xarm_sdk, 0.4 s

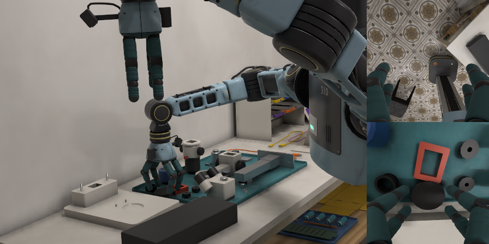R 434 -462 36, -1 0 -100, -73 68 1, 55, tips 19 -36 131, 19 36 131, -19 36 131, -19 -36 131. L 494 237 430, 0 0 -100, 0 -100 0, 112, tips 19 66 131, 19 -66 131, -19 -66 131, -19 66 131. Base. Camera 526 1186 567, -9 -97 -20, -99 11 -5
right.set_servo_cartesian([433.7, -462.0, 35.7, 179.6, -0.4, -133.2])
right.set_gripper_position(421)
right.move_thumb(18.6, -35.7, 131.3)
right.move_index(18.6, 35.8, 131.1)
right.move_middle(-18.6, 35.7, 130.8)
right.move_ring(-18.6, -35.7, 130.9)
left.set_servo_cartesian([494.5, 237.0, 429.8, -180.0, 0.1, 0.0])
left.set_gripper_position(850)
left.move_thumb(18.6, 66.1, 131.0)
left.move_index(18.6, -66.1, 131.0)
left.move_middle(-18.6, -66.1, 131.0)
left.move_ring(-18.6, 66.1, 131.0)
base.move(0.0, 0.0, 0.0)

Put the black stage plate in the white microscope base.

right.set_servo_cartesian([433.0, -462.0, 26.4, 179.7, -0.4, -133.2])
right.set_gripper_position(422)
right.move_thumb(18.5, -35.6, 131.2)
right.move_index(18.6, 36.2, 131.1)
right.move_middle(-18.6, 36.0, 130.8)
right.move_ring(-18.6, -36.0, 130.9)
left.set_servo_cartesian([494.3, 237.1, 429.8, -180.0, 0.0, 0.0])
base.move(0.1, 0.0, 0.0)
